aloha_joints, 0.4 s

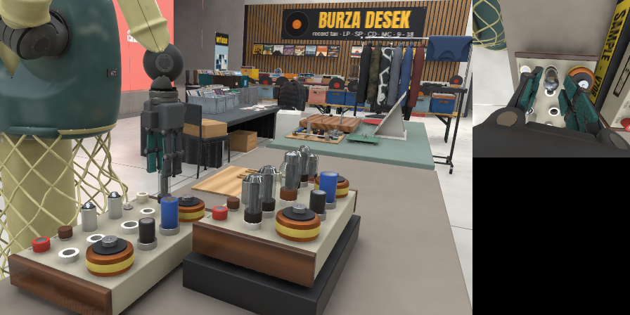R joints 145 26 -4 125 -51 -24 -37, 570 -371 169, 0 0 -100, 91 -40 0, 41. Torso joints 723. Base. Camera 941 -1129 409, -25 94 -25, 96 27 4
[2.528, 0.447, -0.076, 2.188, -0.891, -0.411, -0.640, 0.37, 0.723, 0.000, 0.000, 0.000]

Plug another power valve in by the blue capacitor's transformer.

[2.585, 0.441, 0.024, 2.154, -0.819, -0.542, -0.617, 0.37, 0.723, 0.000, 0.000, 0.000]
